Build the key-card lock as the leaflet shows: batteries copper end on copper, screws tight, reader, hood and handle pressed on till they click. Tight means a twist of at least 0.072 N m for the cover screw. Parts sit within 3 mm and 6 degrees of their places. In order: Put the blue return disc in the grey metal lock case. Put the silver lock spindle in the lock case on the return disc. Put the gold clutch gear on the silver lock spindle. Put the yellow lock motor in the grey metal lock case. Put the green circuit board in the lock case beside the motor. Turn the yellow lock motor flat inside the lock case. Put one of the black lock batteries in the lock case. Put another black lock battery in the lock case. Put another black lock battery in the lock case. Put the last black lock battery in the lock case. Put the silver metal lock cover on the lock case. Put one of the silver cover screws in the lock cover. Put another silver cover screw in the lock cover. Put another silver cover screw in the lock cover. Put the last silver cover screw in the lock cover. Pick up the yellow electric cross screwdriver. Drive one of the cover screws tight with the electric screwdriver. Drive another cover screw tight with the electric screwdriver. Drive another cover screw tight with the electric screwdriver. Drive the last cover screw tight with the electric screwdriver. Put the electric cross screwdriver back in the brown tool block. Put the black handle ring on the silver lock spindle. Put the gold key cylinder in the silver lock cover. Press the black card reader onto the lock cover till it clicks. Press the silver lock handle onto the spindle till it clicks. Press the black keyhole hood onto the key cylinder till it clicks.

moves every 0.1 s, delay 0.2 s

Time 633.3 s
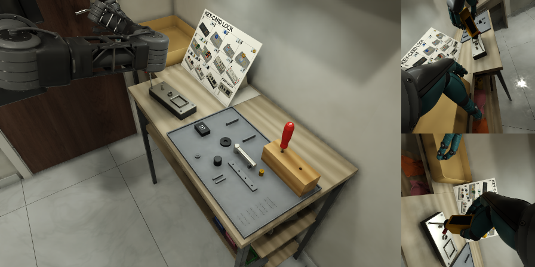C545 R444641513545585472549503587036t514519624i520570625m504570625r487570621e464595431 L410656571500600500416500554096t515512623i521394624m504394625r487393622e311581559

R500504499
hold
hold
Rt508537488i501483496
Ri500485496m500492498r500495499
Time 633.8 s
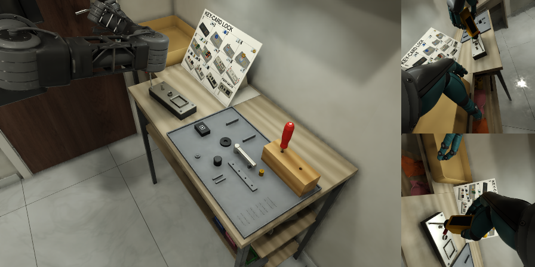C545 R444641513545585473549502587036t511518624i520568624m504570625r487571621e464595431 L410656571500600500416500554096t515512623i521394624m504394625r487393622e311581559

hold
Rt512540487i499488497m500493499
hold
hold
R501503498499500501500t513540488r499495499
R500502498499496501500
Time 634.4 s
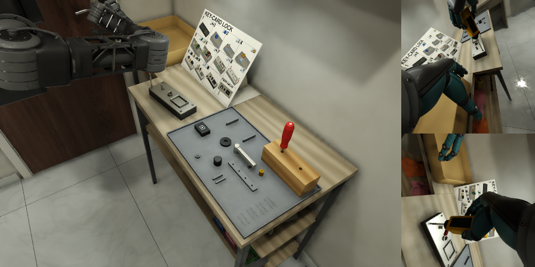C545 R444641513546585474547502588036t510517624i521566624m504569624r488571621e464595431 L410656571500600500416500554096t515512623i521394624m504394625r487393622e311581559

R500502497499494501500t514540487i499487496
R500502498499494501500
R500501498499496500500i500484495
R500500499499498500500
R500500499499498500500
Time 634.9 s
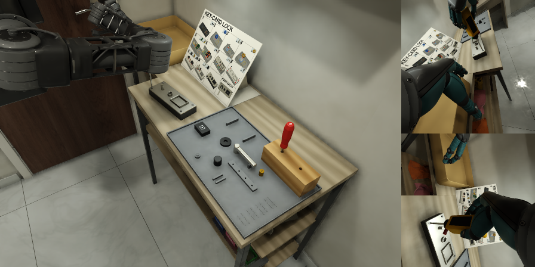C545 R444641513548585478538502593036t514518625i521569625m504570625r487571621e467594428 L410656570500600500416500554096t515512623i521394624m504394625r487393622e311581559

R500500499500498501500
R499500499500498501500
R499500499500498500500
R500500500500498500500
R500500500500498500500t506537487i498481494m500490497
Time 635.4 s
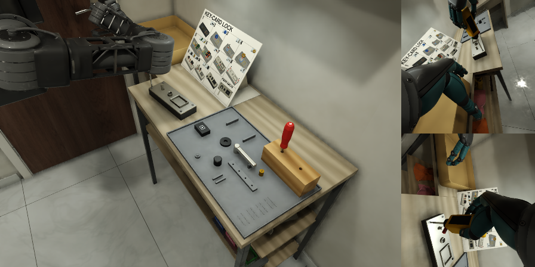C545 R444640512548585480532503595036t517519625i522570625m504571625r487571621e468594426 L410656570500600500416500554096t515512623i521394624m504394625r487393622e311581559

R500500500500498500500
R500500500501498500500
R500500500501498500500
R500500500500498500500t504536487r501496499
R500500500500497500500
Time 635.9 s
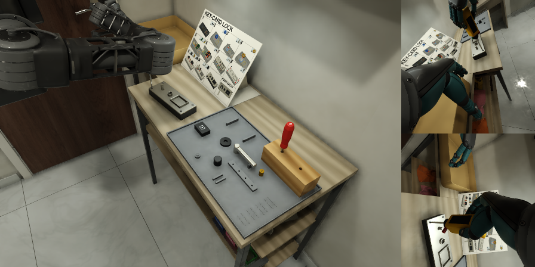C545 R444640512549585483527503596036t518520624i520570625m504570625r486570621e469593425 L410656570500600500416500554096t515512623i521394624m504394625r487393622e311581559

R500500500501497500500
R500500499501497499500t502536488i500479494
hold
R500500500500499500500
Rt501535488
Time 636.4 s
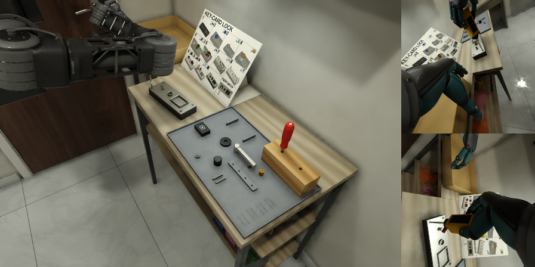C545 R443640512550585485522503597035t519520624i521571625m504571625r487570621e470593424 L410656570500600500416500554096t515512623i521394624m504394625r487393622e311581559

hold
hold
R500502500t500535488e501498500
R500504500e500500500
R500506500e500501499
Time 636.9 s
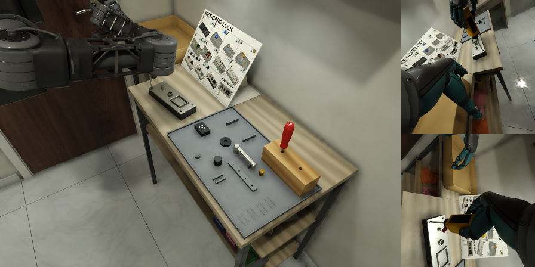C545 R444640512550585486522503597036t518520624i521571625m504571625r487570621e470593424 L410656570500600500416500554096t515512623i521394624m504394625r487393622e311581559

R499508500t500535488r501495499e500502499
R500508499500500500500
R500507498t504536488i500481495r501495499
Rt507537488i500484496
hold
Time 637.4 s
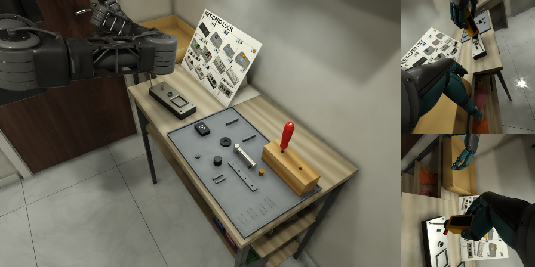C545 R443641513551585488521502598036t509517624i521567624m504570625r488572621e470593424 L410656571500600500416500554096t515512623i521394624m504394625r487393622e311581559

Rt511539487i499486496m500492498r500495499
hold
Rt513539487
hold
Rt514539487r500495499
hold
Rt515539487
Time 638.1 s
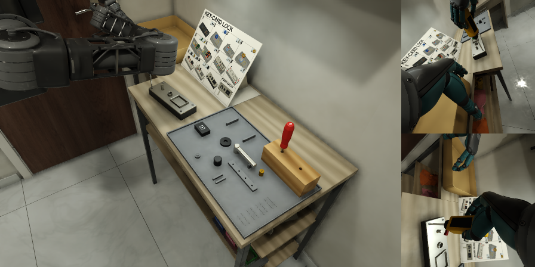C545 R443641513551585489519501598036t509517624i521567624m504570624r488573620e471593423 L410656571500600500416500554096t515512623i521394624m504394625r487393622e311581559

hold
Rt516539487r499496500
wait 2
R500505496498498501500t517540486
R500504496499493501500
R500503495499491501500
R500502496499491501500
R500501497499494500500i499482495m500490498r500495499
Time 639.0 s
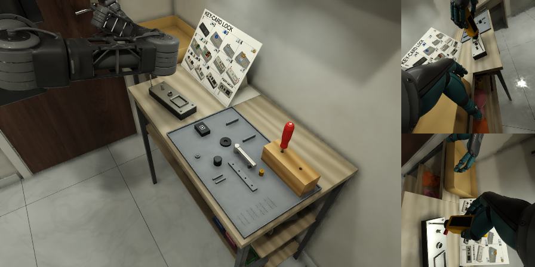C545 R444641513552585493511502599036t513518624i521569625m504571625r487572621e473592420 L411656571500600500416500554096t515512623i521394624m504394625r487393622e311581559

R499500498499497500500
R499500499499499500500t510536487i499480494
R500501499500499501500
R500501499500498500500
R500501499500498500500t507537487
